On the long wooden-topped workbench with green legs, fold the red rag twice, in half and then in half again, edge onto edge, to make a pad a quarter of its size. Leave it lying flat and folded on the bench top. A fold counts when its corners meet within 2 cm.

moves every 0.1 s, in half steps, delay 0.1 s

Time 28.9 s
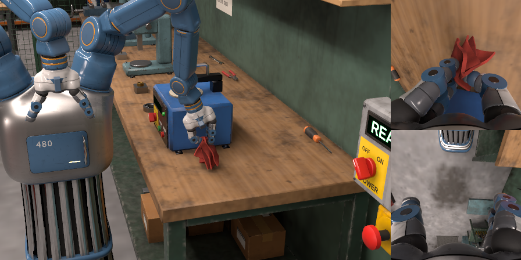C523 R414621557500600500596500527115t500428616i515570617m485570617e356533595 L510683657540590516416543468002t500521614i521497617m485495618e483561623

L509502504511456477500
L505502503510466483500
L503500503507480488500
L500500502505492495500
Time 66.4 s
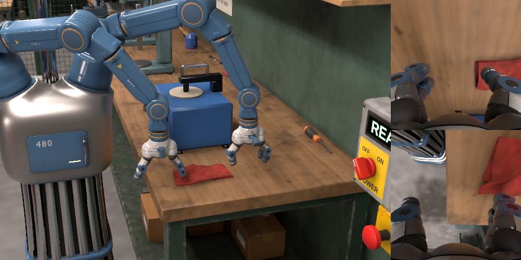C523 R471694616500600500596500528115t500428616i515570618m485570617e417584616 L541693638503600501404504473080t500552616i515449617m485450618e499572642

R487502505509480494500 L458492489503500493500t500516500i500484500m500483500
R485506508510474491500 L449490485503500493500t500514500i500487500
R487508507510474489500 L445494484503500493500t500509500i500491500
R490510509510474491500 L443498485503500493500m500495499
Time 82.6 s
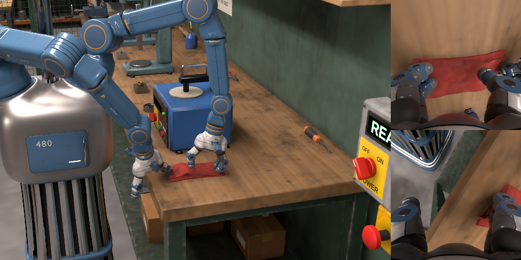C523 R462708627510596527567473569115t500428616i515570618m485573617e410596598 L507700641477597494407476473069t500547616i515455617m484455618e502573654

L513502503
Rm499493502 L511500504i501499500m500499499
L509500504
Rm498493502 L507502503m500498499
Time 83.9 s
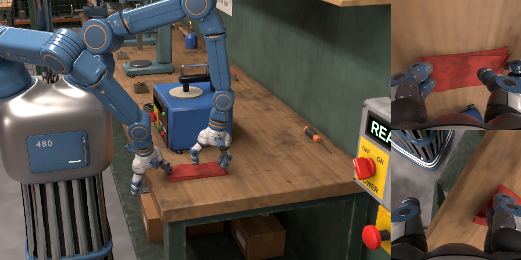C523 R462703626510596527567474569115t500428616i515570618m484565619e409591598 L509695642482598495406482473071t500547616i516454617m485453618e500567653

R475456473m501504498 L485468506505502485500
R466458463m501505498 L480472509505502485500
R465464457 L473476508505502485500
R470474462m500503499 L470480511505502485500
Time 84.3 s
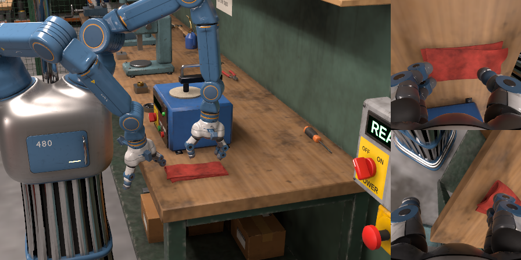C523 R455694618510596527567474569115t500428616i515570618m485569618e403582591 L505689644494600499404494474070t500547616i515454617m485454617e495559650

R479484474 L470482513505504485500
R491492488 L476488512504504489500
L483492508503502493500
L493496504501500496500
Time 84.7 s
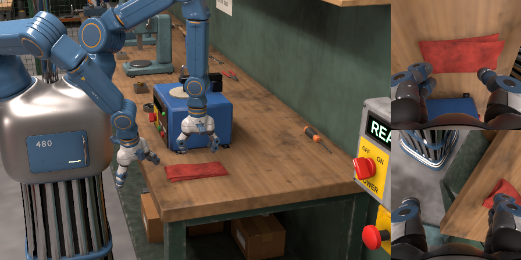C523 R453692614509596527567474569115t500428616i515570618m485571617e400580589 L500686646503600501403503476070t500547616i515454617m485454617e491555646

hold
L498500500
R498500500
hold
hold
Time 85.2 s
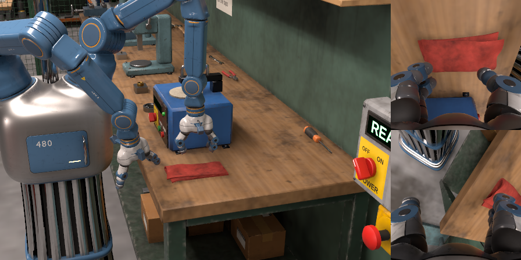C523 R453692615509596527567474569115t500428616i515570618m485571617e400580589 L499686646504600501403504476070t500547616i515454617m485454617e491554646

R510500498497502497500 L507502496502500508500
R521500493494502493500 L514506490504498516500
R532506488492502494500 L522512487502498518500
R538512487492502494500 L525518484502498518500
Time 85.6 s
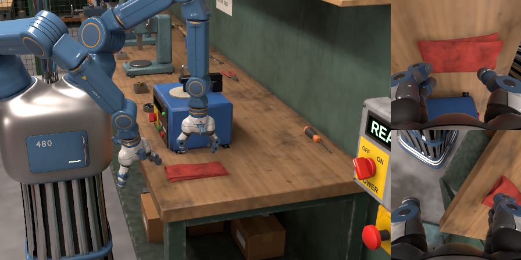C523 R456692613513596524567474570115t500428616i515570618m485571617e401580591 L501687644496600503403497475070t500547616i515454617m485454617e492557645

R540516488492504492500 L525524486504498518500
R541518490492504492500 L522528487504500518500
R538524495492502492500 L519530491504500518500
R535528502492502492500 L515530494504498516500
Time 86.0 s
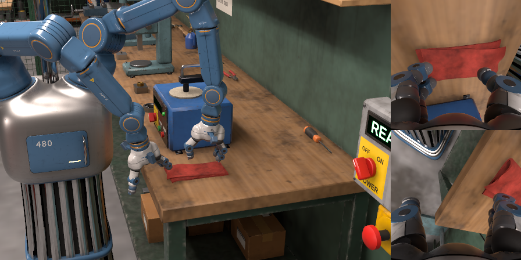C523 R465696611518597518567474569115t500428616i515570618m485571617e406585595 L507692641482598506405484474070t500547616i515454617m485454617e496566643

R528534506492504492500 L510526498
R523536509494504493500 L504520499499500502500
R514530507497502495500 L500516500
R507522504 L500516500500500500500
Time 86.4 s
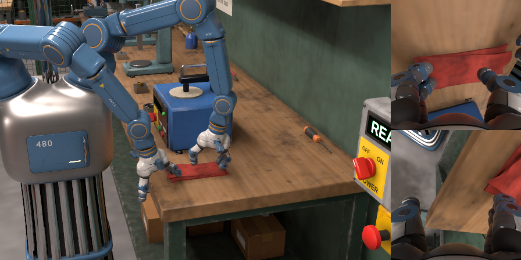C523 R470704612524596513567474569115t500428616i515570618m485571617e410591600 L509698641477597506406479473070t500547616i515454617m485454617e499572643

R503518503 L500512500
R500518502 L500508500
R500516502 L500504500i500501500
R500514502
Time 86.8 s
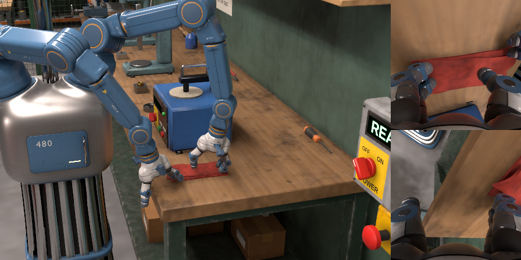C523 R471708613524596513567474569115t500428616i515570618m485571617e411594601 L509700641477597506406479473070t500547616i515454617m485454617e499574642

hold
hold
R500502500i500499500
hold
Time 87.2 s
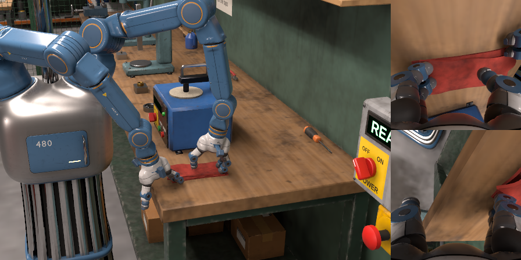C523 R471709613525596513567473569115t500428616i515572617m485571617e411595601 L509700641477597506406479473070t500547616i515454617m485454617e499574642

Ri500498500
L504500501
Ri500497501 L507500503
L511502504
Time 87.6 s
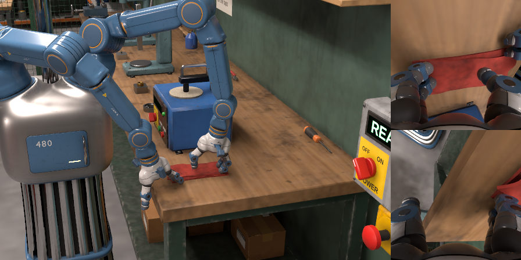C523 R471709613525596513567473569115t500428616i515572616m485571617e411596601 L509700641477597506406479473069t500547616i515455617m485454617e499574643

Ri500497502 L512502505
L512500505i500499500
Ri501496502 L511500504
L509500502i500497500
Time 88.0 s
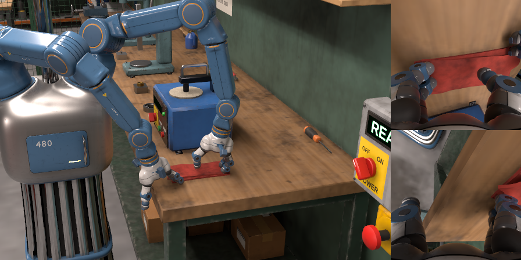C523 R471709613525596513567473569115t500428616i515572617m485571617e411596601 L512700642477597506406479474069t500547616i515456617m485455617e500574643

Ri501495502 L502500501
Li500497500
hold
Ri501495503 L500498500i500497500
L500490500499500496500
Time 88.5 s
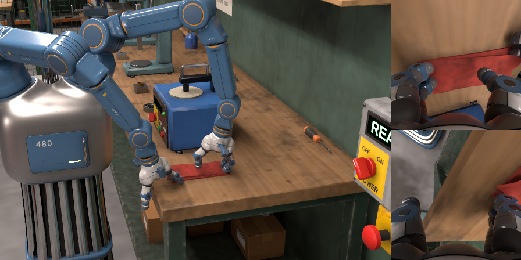C523 R471709613525596513567473569115t500428616i515572617m485571617e411596601 L512700642477597506406479474070t500547616i515455617m485455617e500574643

L498482500498500490500
L497470503497498488500i499500500
Ri501495502 L493462504497498488500i500501500
L483466508499500488500
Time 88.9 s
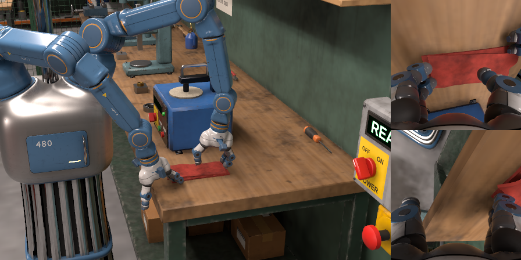C523 R471709613525596513567473569115t500428616i515571618m485571617e411595600 L512694642485599504405486473070t500547616i515453617m485455617e497567645

L472472513499500488500
L467478516497500488500i500501500
Ri500495501 L465484519497500488500
L463490519498500490500
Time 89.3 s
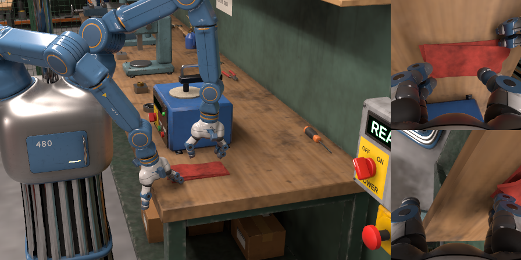C523 R471709613525596513567473569115t500428616i515571618m485571617e411596600 L505689645494600503404495473070t500547616i515454617m485455617e494559646

L463492517498500490500
L470496513499500488500
L482500510499500488500
L491500506
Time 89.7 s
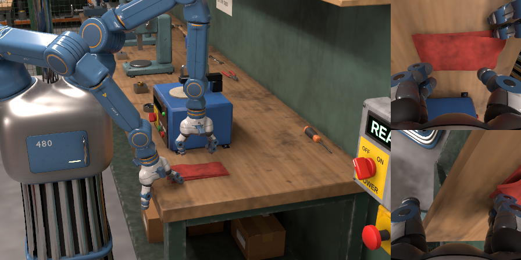C523 R471709613525596513567473569115t500428616i515570617m485571617e411596600 L498689648503600502404503473070t500547616i515454617m485455617e493557647

hold
hold
L500510500
Ri500496502 L498522500500504500500
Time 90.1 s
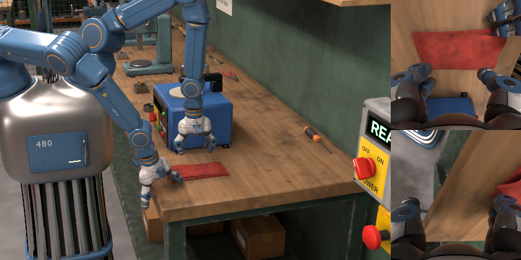C523 R471709613525596513567473569115t500428616i515570617m485571617e411596600 L498689649503600502404504473070t500547616i515454617m485455617e494558647

L497534503500506500500
L497542503500506500500
Ri500497502 L499546502
L499544502
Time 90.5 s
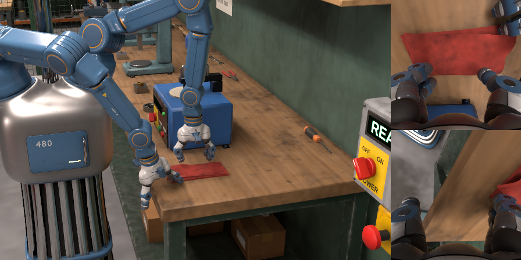C523 R471709613525596513567473569115t500428616i515570617m485571617e411595600 L498698649503600502403504477070t500547616i515454617m485455617e498566647

L498536500
L500524500
L500512500
hold
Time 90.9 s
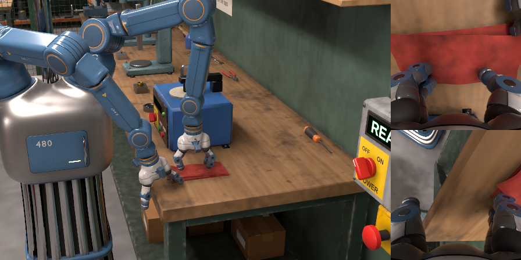C523 R471709613525596513567473569115t500428616i515570618m485571617e411595600 L497703649503600502403503477070t500547616i515454617m485455617e500572646

Ri501497502
hold
hold
Lt500497500i500504500m500503500
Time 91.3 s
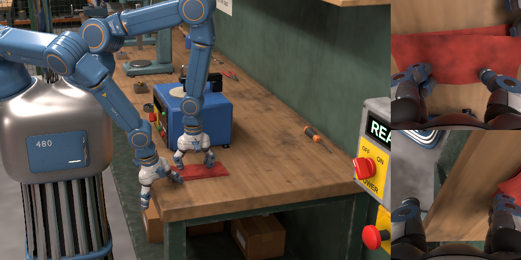C523 R471709613525596513567473569115t500428616i515571618m485571617e411596600 L497703649503600501403503477070t500547616i515454617m485454617e500572646

R502502501i501496501 Lt500491500i500509500m500509500
R505502503i501497501 Lt500488500i500512500m500512500
R507502503i501498500 Lt500488500i500512500m500512500
R509504504i500498499 L502504501t500488500i500512500m500512500
R509504504i500499498 Lt500497500i500502500m500502500
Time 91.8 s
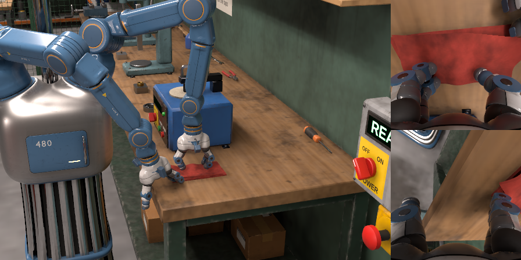C523 R472709613525596513567473569115t500428616i516569619m485571617e411596601 L497703649503600501403503477051t500538616i515464617m485464618e500572646

R507504503 Lt500494499i500505499m500505499
R506502501i499498498 Lt500490497i500508498m500508497
R509502502i499498499 Lm500509497
R509502502i499498500
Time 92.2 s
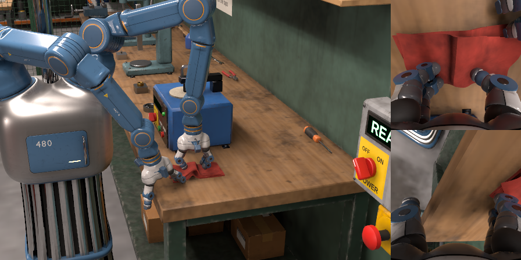C523 R473709614525596513567473569115t500428616i516570616m485571617e412597602 L497703649503600501403503477039t500531615i515469617m485470617e500572646

R507500503i499498501 Lt500494499i500506499m500505499
R504500501i499497502 Lt500495499m500504499
Ri499496503
R502500500i499497503 Li500502500m500503500
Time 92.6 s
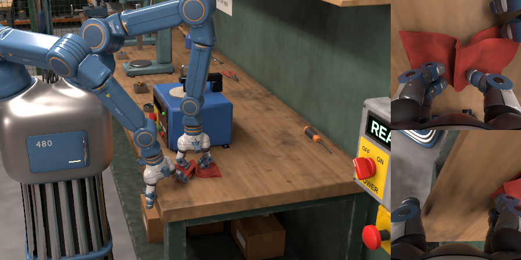C523 R475709614525596513567473569115t500428616i515571615m485571617e412598602 L497704649503600501403503477027t500525613i515475615m485476615e500572646

Ri499497503 Lt500500501i500500501m500501501
Lt500502502i500499501m500499502
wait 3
Lt500502501
Li500498501
Li500499501
R502502501i500497502 Lt500499500i500501500m500501500
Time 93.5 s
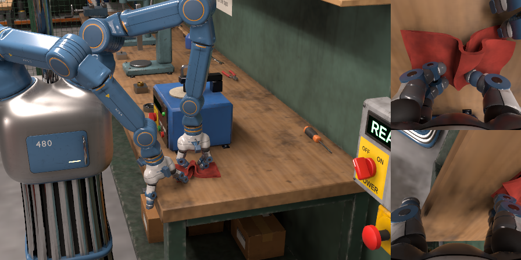C523 R475709614525596513567473569115t500428616i515571617m485571617e412598602 L497704649503600501403504477026t500524614i515476616m485476616e500572646

R507502503 Lt500497499i500503499m500503499
R509502504 L500500502m500504499
R509502504i500496502 Lt500497499i500503499
R509502504
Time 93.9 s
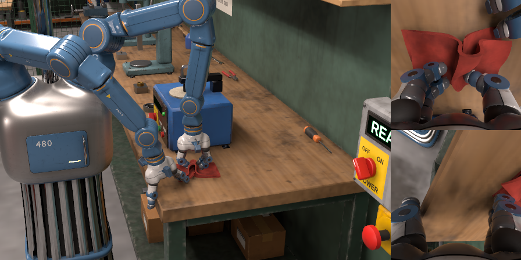C523 R476709614525596513567473569115t500428616i515571618m485571617e412599602 L497703649503600502403504477021t500522613i515478615m485479616e500572646

R509502504 Lt500498500i500502500
R512502505i501495501 Lm500502500
R514502505 Li500502500
R515502505t500503502 L502502500t500498500
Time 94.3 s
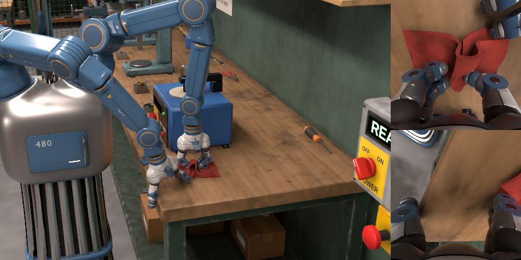C523 R477709615524596513568473569115t500425614i515571617m485571617e413599603 L497703649503600502403504477019t500521614i515479616m485480616e500572646

R515502505498498500500 Li500503499m500502499
R515500505t500506504 Lm500502499
R517502504t500508505 Lt500498499m500503499
Rt500510506 Li500502500
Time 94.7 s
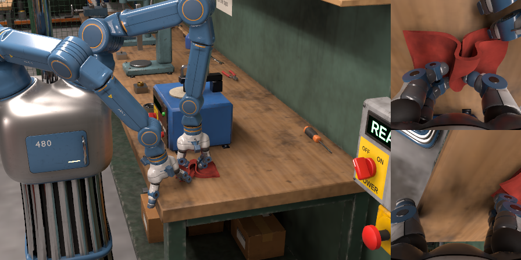C523 R477709615524596513568474568115t500422612i516571617m485571617e413600604 L497703649504600502403504477017t500520613i515480615m485481615e500572646

Rt500511506
Rt500512506i499495502 Li500502500
Rt500513507 Lt500498500
Rt500514507i498495503
hold
Rt500514507 Li500502499
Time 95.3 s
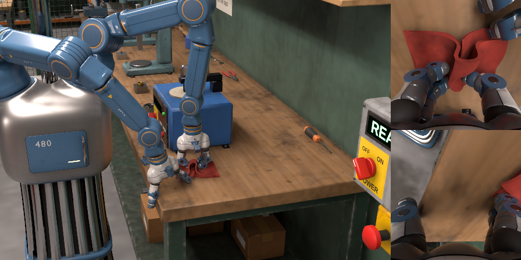C523 R477709614523596512569474568115t500425614i516572617m485571617e413600604 L497703649504600502403504477015t500519614i515481616m485482615e500572646

Rt500514506 Lt500498499
R516500506t500514506i499494503 Lt500495498i500505498m500504499
R509496504t500514506i499493503 L504502501m500505498
R500488500t500513506i499493503 Li500505498
R492480494i499493503 Lt500495498m500505498
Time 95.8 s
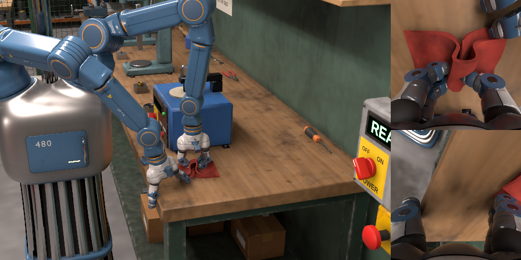C523 R476709614524596513568474568115t500430617i515571617m485571617e412598602 L497703649503600502403504477011t500517613i515483615m485484615e500572646

R482468484 L500500502i500504499
R473458472t500504501i500501499
R466450461t500495498i501504498
R464446453t500490496 Lt500495498i500504499
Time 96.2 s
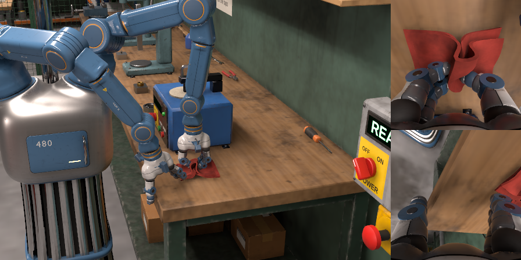C523 R472702609525596513567474569106t500439620i514566619m485571617e408588597 L498703649503600502403504477009t500516613i515484615m485485615e500572646

R468448452t500490495 Li500504498
R473454457t500493497 Lm500504498
R480464466 Lt500495497i500504498
R487476478 Lm500505498
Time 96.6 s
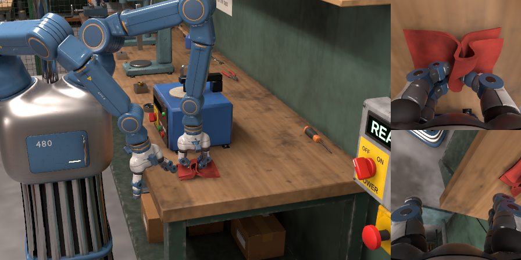C523 R465691599524596513567474569115t500430616i515570618m485571617e401579590 L497703649503600502403504477009t500516613i515484615m485485615e500572646

R493488489 Li500504498
hold
hold
R500500500
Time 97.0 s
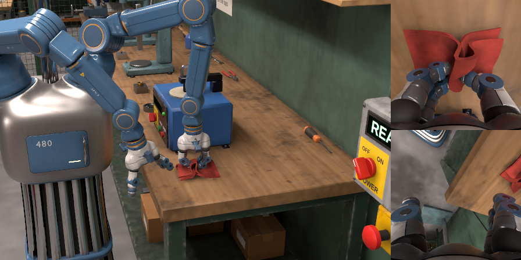C523 R464689597524596513567474569115t500428616i515570618m485571617e399578589 L498703649503600502403504477008t500516613i515484615m485486615e500572646

hold
L500496500
L500490500498500500500
L500480500499500502500
L498470500
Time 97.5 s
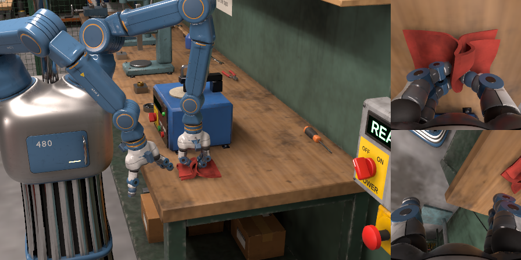C523 R464689597524596513567474569115t500429616i515570618m485571617e399578589 L498701649503600501403503477007t500515613i515485615m485486615e499569647

L498464500
L498462500500500502500
L500462500
L500462498499500502500
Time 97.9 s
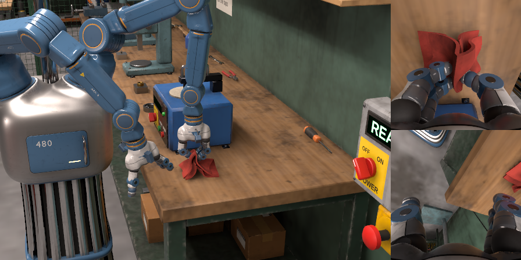C523 R464689597524596513567474569115t500429616i515570618m485571617e399578589 L497693649502600501403502477007t500515613i515486615m485487615e496561648

L500462498499500502500
L500464498
L500468498500500502500
L500474498
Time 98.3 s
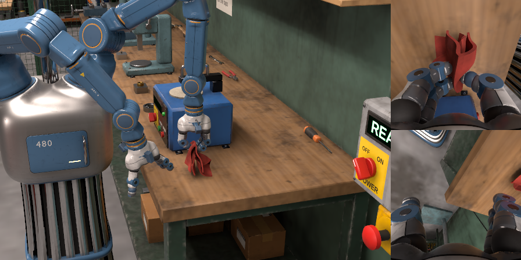C523 R464689597524596513567474569115t500429616i515570618m485571617e399578589 L497685648500600500403500477007t500515613i515486615m485487615e492553650

L498484499
hold
hold
hold
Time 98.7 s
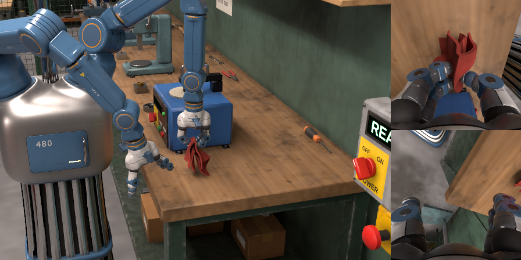C523 R464689597524596513567474569115t500429616i515570618m485571617e399578589 L497683648500600501403500477007t500515613i515486615m485487615e490552650

hold
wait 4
L501496498509500502500
L503490495520500506500
L504484489524500507500
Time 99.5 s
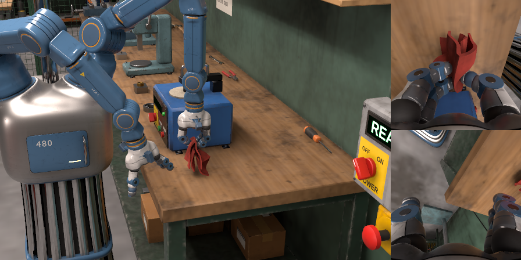C523 R464689597524596513567474569115t500429616i515570618m485571617e399578589 L497682648498600507403500477007t500515613i515486615m485487615e488551642

L505482485526500504500
L507482486526500504500
L507484486524500507500
L506486482524500507500
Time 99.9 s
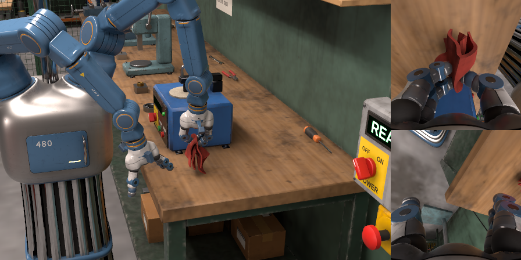C523 R464689597524596513567474569115t500429616i515570618m485571617e399578589 L499678645493596525403500477007t500515613i516486615m485487615e478553625

L506486480526500506500e466520442
L508488480526500504500e469524448
L508488480524500505500
L508490480524500507500
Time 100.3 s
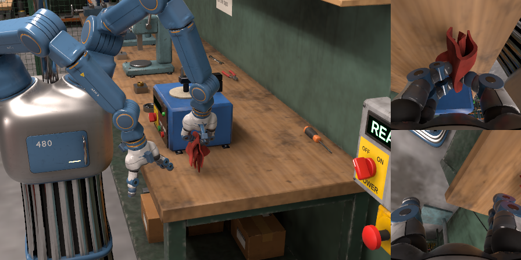C523 R464689597524596513567474569115t500429616i515570618m485571617e399578589 L500676640490590543403500477007t500515613i516486615m485487615e472558613

L506492480524502507500
L505496485524502505500
L504498489524500505500
hold
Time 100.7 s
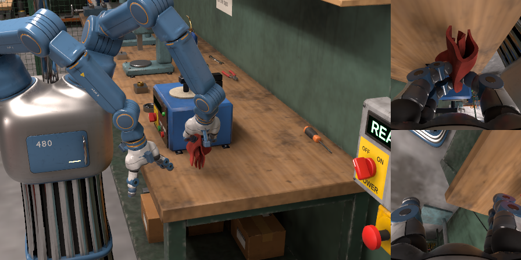C523 R464689597524596513567474569115t500429616i515570618m485571617e399578589 L502674636486580559403500477007t500515613i516486615m485487615e468566605

L500500498504500501500
hold
hold
hold
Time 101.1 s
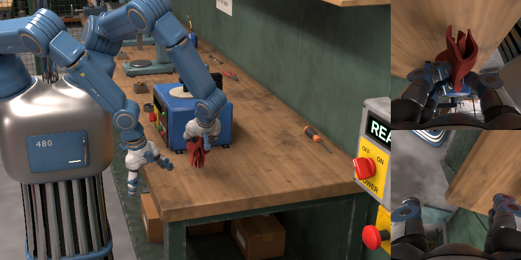C523 R464689597524596513567474569115t500429616i515570618m485571617e399578589 L502674636486579560403500477007t500515613i516486615m485487615e467567604

L500500502
hold
R501494504503502495500t500504500i500495500m500494500 L499492502498500500500
R501484512511506487500t500511500i500489500m500488500 L498480500496500499500
R499472521524510478500t500512500i500489500m500488500 L498462499491500498500
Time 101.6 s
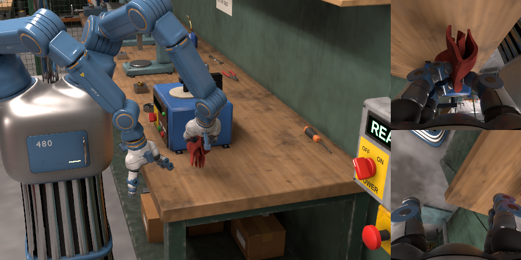C523 R464688598527595514567471568115t500430616i515567618m485568618e397578587 L502673636486579559403500477007t500515613i516486615m485487615e467564605

R499462529533514467500t500511499i500490499m500490499 L498446499489500496500
R500454535536518463500t500510499i500490499m500490499 L496438501487500497500
R501452539540518462500t500511499i500490499m500489499 L496436501485500497500
R504452542537518458500t500512500i500489500m500488500 L496436501485500497500
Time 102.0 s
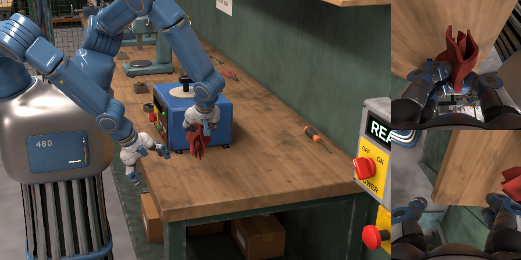C523 R464678605554577534562436546085t500445616i515553617m485553617e380583572 L501660636488586550403500477007t500515613i516486615m485487615e464550613

R504452542534518455500t500512500i500488500m500488500 L496436501487500497500
R504450544530518452500t500502500i500498500m500497500 L496436501487500497500
R505448548525520449500t500506500i500495500m500495500 L496436501485500497500
R506448552522520447500i500497500m500496500 L498436500485500497500
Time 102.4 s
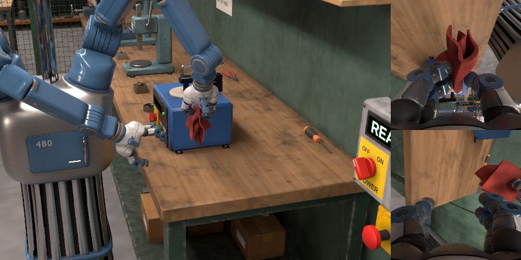C523 R465667615581545538540411521069t500454616i515545617m485545617e364600564 L500646636490591541403500477007t500515613i516486615m485487615e459536626

R506450552522520447500t500503500i500497500m500498500 L498436500487500497500
R509454547522518447500t500507499i500494499m500494499 L498436500487500497500
R514460540522516447500t500501500i500499500m500499500e463658542 L496436501487498497500
R520470534520514446500t500505500i500496500m500496500e492630551 L496444501487498497500
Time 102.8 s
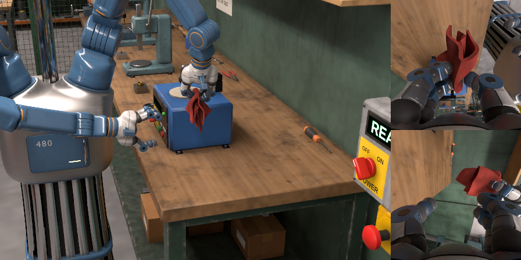C523 R466659623594510531509400504060t500459616i515541617m485541617e354630567 L500633636493595532403500477007t500515613i516486615m485487615e454525642

R526476533518508444500t500499500i500499500m500500501e534580547 L499458502491500498500
R528482532515502443500e573538540 L500476502496500499500
R532486531515498441500m500501500e599518544 L501490498
R531492528515498449500i500501500e607508551 L500498498500500500500
